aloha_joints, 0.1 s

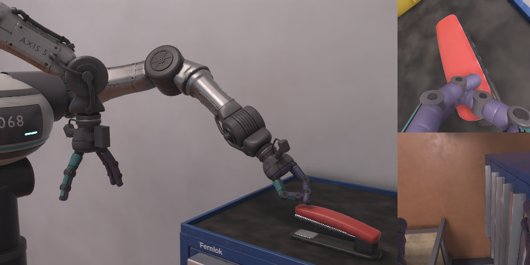R joints 134 -4 45 89 -34 -58 -33, 326 10 112, 0 0 -100, 0 100 0, 83, tips 0 -50 96, 8 49 97, -8 49 97. L joints 111 28 26 62 104 11 -87, 561 278 74, 76 0 -65, -38 -81 -45, 0, tips 0 1 89, 8 7 95, -8 0 97. Torso joints 408. Camera 872 -383 307, -63 76 -17, 77 64 0
[1.934, 0.492, 0.453, 1.075, 1.815, 0.183, -1.510, 0.00, 0.000, 0.001, 0.089, 0.008, 0.007, 0.095, -0.008, 0.000, 0.097, 2.338, -0.070, 0.794, 1.549, -0.599, -1.019, -0.579, 1.00, 0.000, -0.050, 0.096, 0.008, 0.049, 0.097, -0.008, 0.049, 0.097, 0.408]

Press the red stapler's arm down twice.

[1.975, 0.507, 0.460, 1.107, 1.814, 0.209, -1.520, 0.00, 0.000, 0.002, 0.089, 0.008, 0.002, 0.099, -0.008, 0.003, 0.096, 2.338, -0.070, 0.794, 1.549, -0.599, -1.019, -0.579, 1.00, 0.000, -0.050, 0.096, 0.008, 0.049, 0.097, -0.008, 0.049, 0.097, 0.408]
